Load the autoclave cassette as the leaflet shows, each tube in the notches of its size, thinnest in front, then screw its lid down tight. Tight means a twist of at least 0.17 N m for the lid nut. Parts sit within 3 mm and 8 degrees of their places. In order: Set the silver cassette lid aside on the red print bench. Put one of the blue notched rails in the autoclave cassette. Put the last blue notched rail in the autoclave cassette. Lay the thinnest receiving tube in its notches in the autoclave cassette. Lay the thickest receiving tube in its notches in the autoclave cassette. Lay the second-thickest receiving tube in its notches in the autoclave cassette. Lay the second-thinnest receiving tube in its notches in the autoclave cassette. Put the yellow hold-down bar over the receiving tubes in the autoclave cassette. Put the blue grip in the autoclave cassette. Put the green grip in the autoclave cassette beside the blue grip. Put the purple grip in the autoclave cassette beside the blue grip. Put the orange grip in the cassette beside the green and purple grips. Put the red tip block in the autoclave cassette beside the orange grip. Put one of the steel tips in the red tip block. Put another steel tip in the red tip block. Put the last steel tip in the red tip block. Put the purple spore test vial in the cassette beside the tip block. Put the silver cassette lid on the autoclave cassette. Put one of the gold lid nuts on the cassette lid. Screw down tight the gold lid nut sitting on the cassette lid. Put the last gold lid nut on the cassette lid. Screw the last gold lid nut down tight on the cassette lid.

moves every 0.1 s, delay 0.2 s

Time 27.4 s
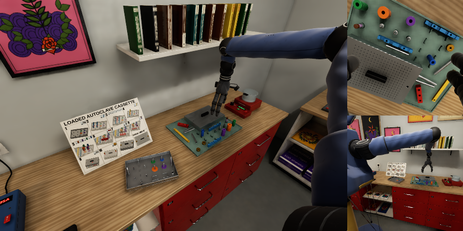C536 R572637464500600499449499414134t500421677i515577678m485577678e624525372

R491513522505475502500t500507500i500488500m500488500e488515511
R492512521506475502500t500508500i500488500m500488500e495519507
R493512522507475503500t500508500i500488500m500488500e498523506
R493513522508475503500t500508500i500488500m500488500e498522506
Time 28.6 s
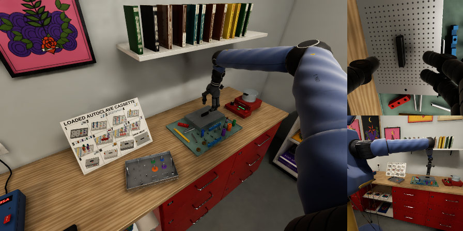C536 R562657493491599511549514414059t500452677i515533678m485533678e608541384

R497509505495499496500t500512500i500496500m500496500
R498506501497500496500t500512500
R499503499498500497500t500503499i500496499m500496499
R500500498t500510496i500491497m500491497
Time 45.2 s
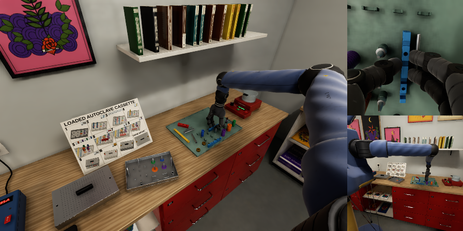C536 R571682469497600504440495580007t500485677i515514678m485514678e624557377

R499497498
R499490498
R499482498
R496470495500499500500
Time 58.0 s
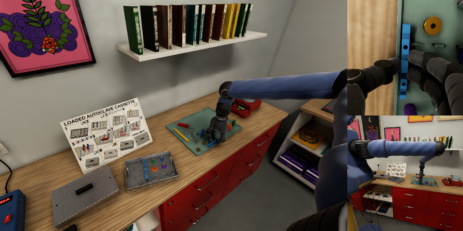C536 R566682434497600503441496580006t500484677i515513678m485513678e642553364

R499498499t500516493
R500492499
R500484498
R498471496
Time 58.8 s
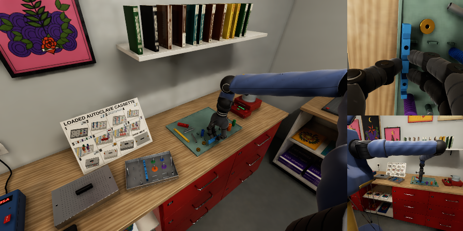C536 R565672433497600504440495580004t500486677i515513678m485513678e644551361

R448483476500485499500
R443492472499482500500e473495521
R442496470499481500500e470492522
R442498470499480500500e465493524
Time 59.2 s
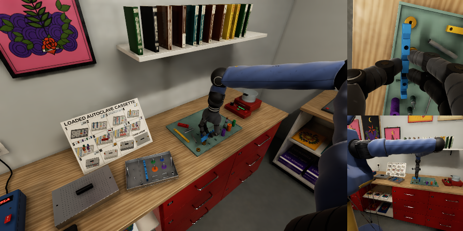C536 R548661425497600504429495571004t500486677i515513678m485513678e638546366

R443498472500480500500e465495523
R443497473500481501500e463496522
R442498472499481501500e460496522
R442498472499480500500e455497523
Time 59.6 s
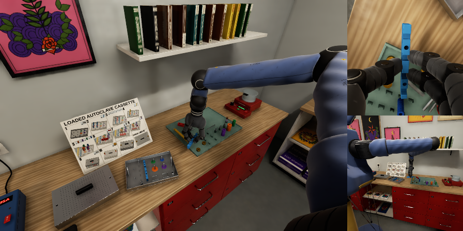C536 R524660413496600503412496548004t500486677i515513678m485513678e624543376

R441499472500480500500e453497522
R440499472500480501500e450497520
R441499471500481501500e449498518
R442497472500481500500e447497516
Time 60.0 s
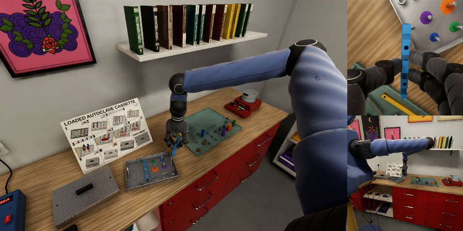C536 R500660402496600501402496521004t500486677i515513678m485513678e604540386

R443498472500481500500e445498514
R443499472499481501500e444500511
R444499473499482501500e446500509
R449504475500486501500
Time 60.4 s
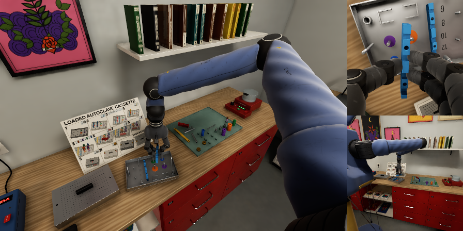C536 R476660390496600500400496493004t500486677i515513678m485513678e580537393

R454508477500491501500
R467518482500495500500
R477525487
R489528492e487519503
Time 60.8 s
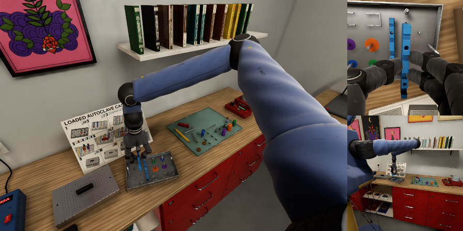C536 R455662380496600498404495473004t500486677i515513678m485513678e558539396

R497526495e496517502
R500519498e499513501
R501513499
hold
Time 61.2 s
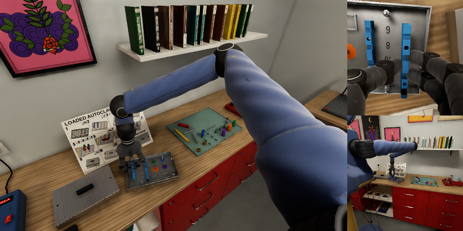C536 R449674377496600498404496471004t500486677i515513678m485513678e550546397

hold
R499499498
hold
Rt500515494i500487495
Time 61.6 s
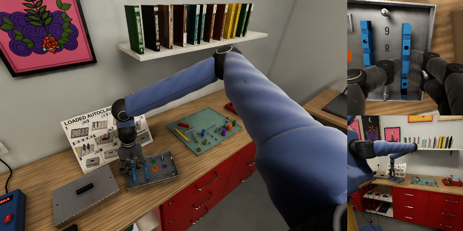C536 R449677377496600498404496471004t500486677i515513678m485513678e549548397

hold
hold
R501499499
hold
hold
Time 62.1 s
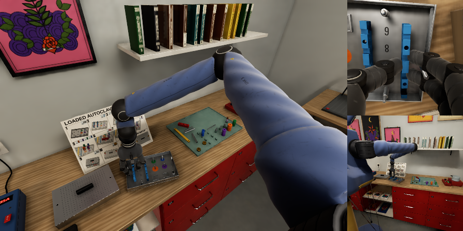C536 R449677377496600498404495471004t500486677i515513678m485513678e549548397

hold
R499499498501500501500
R500499498501501503500
R501499498501501504500
R502499499501502505500
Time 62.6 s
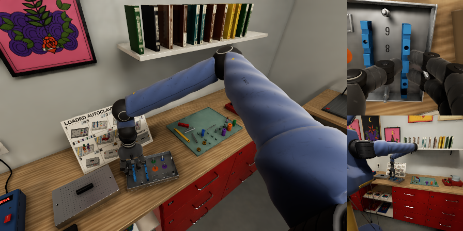C536 R449677377495600499404495471004t500486677i515513678m485513678e550548397

R500500499501501504500
R500501499
R500502499
R500502499
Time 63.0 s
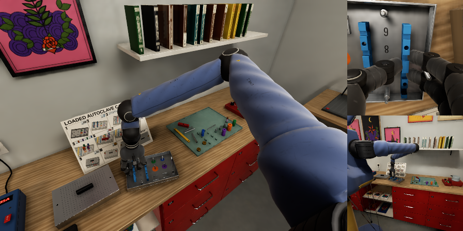C536 R449677377489599500404490473004t500486677i515513678m485513678e555550397

R500502499
R500502498
R500502498
R499503499
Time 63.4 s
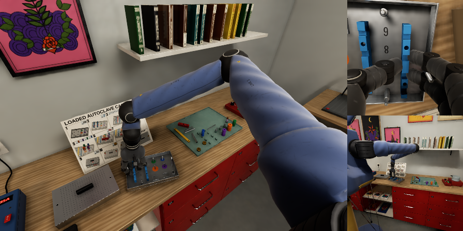C536 R450679377489599500404489473004t500486677i515513678m485513678e556551397

R499504499
R500505499
R500504499
R500503499
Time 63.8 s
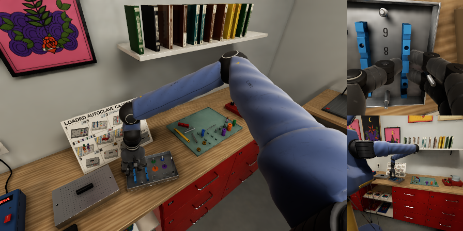C536 R450681377489599500404489473004t500486677i515513678m485513678e556552397

hold
hold
hold
Rt500507497i500493497m500494498
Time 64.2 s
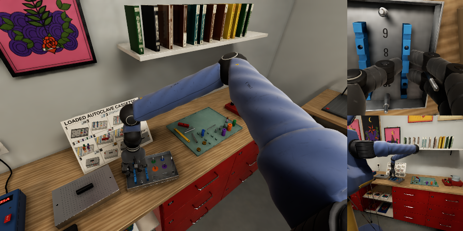C536 R450682377489599500404489473004t500486677i515513678m485513678e556554398

Rt500499500i500499500m500499500
Rt500499500i500501500m500501500
Rt500498500i500503500m500503500
Rt500497500i500504500m500504500
Rt500497500
Rm500501500
hold
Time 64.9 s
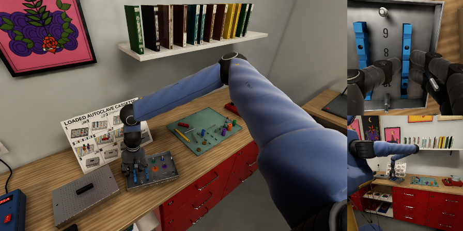C536 R450682377489599500404489473012t500482677i515517679m485517678e556554398

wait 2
R499495498
R499489499i500500499
R500480499e502488499
R500472499e505482499
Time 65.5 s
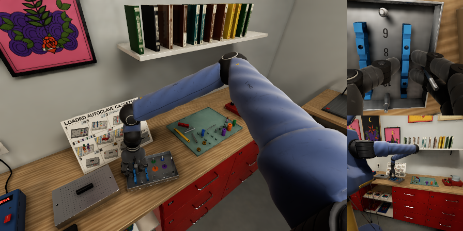C536 R450681377489599500404489473014t500481677i515518679m485517678e556553397

R499469499e505481499
R499473499e505485499
R499480499
R499487498
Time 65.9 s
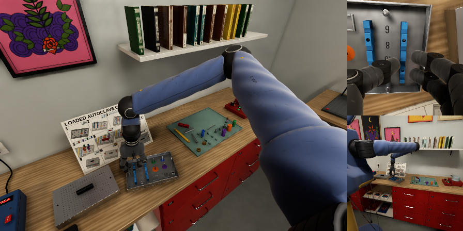C536 R450672377489599500404489473014t500481677i515518678m485517678e557548397

R499492498
hold
R500498499
hold
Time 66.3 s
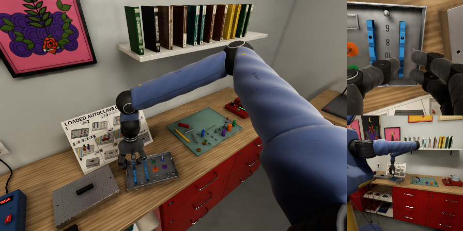C536 R450667377489599500404489473014t500481677i515518678m485517678e558544397

hold
Rt500496501i500504501m500504501
Rt500479506i500521506m500521506
Rt500454506i500544506m500544506
Rt500440500i500558501m500561500
Rt500452494i500547495m500547495
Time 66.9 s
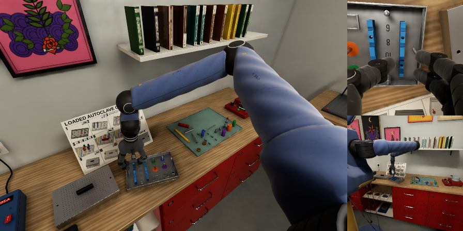C536 R450667377489599500404489473041t500467682i515531682m485531683e558543397

Ri500531493m500530493
Rt500487495
hold
hold
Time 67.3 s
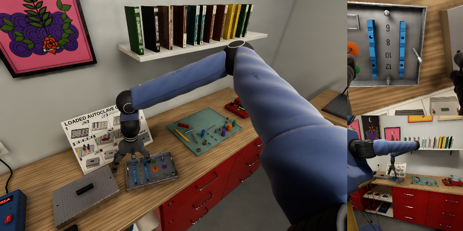C536 R450667377489599500404489473152t500412678i515587679m485587679e558544397

R505496503t500508500i500492500m500492500
R513493509500501500500t500513500i500488500m500489500
R524493519500503500500t500512500i500489500m500489500
R534496526500505499500t500509499i500490499m500490499e538498496
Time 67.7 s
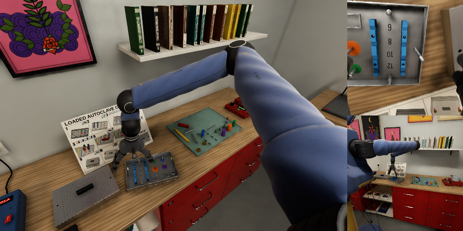C536 R451666378489599500404489473149t500413677i515585679m485584679e559543397

R544499534499508499500t500507500i500489500m500490500e544499493
R549499538498512499500t500506500i500489500m500489500e548500491
R551499541497515498500t500506500i500488500m500489500
R551498540497517497500t500507500i500489500m500489500
